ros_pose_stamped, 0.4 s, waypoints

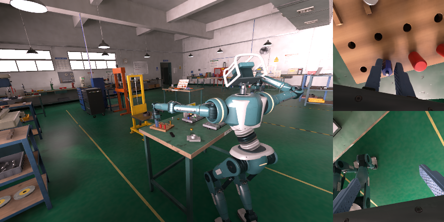R 269 -419 266, 0 0 -100, 0 -100 0, 110. L 558 531 39, 0 0 -100, -99 -14 0, 23. Base. Camera -757 800 568, 92 -27 -27, -29 -95 -6
right_pose: {position: {x: 0.2691, y: -0.4192, z: 0.2662}, orientation: {x: 1.000, y: 0.000, z: 0.000, w: 0.000}}
right_gripper: {position: 0.1100}
left_pose: {position: {x: 0.5581, y: 0.5315, z: 0.0394}, orientation: {x: -0.754, y: 0.657, z: 0.000, w: 0.000}}
left_gripper: {position: 0.0230}
base: {forward: 0.0000, left: 0.0000, turn_left: 0.000}

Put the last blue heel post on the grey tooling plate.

left_pose: {position: {x: 0.5580, y: 0.5314, z: 0.0396}, orientation: {x: -0.754, y: 0.657, z: 0.000, w: 0.000}}
left_gripper: {position: 0.0000}
